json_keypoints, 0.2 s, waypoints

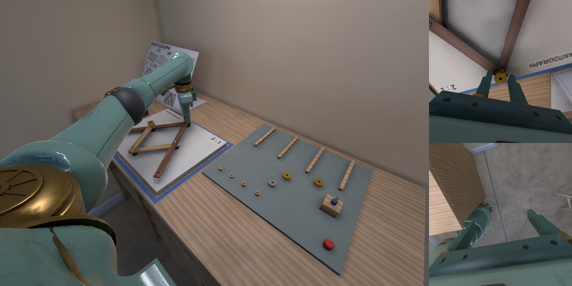R 381 -469 1098, 0 0 -100, 0 -100 0, 110. L 555 595 914, 0 0 -100, 51 86 0, 34. Base. Camera 160 59 1308, 56 53 -63, 69 -73 0
{"right": {"points": [380.8, -469.0, 1217.9, 380.9, -404.0, 1097.9, 380.9, -534.0, 1097.9]}, "left": {"points": [554.7, 594.5, 1033.9, 568.6, 617.9, 913.9, 541.2, 571.4, 913.8]}, "base": [0.0, 0.0, 0.000]}

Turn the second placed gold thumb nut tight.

{"right": {"points": [380.0, -469.3, 1217.8, 380.1, -404.3, 1097.8, 380.1, -534.3, 1097.8]}, "left": {"points": [554.5, 594.6, 1033.5, 574.2, 597.8, 913.5, 534.8, 591.0, 913.5]}}
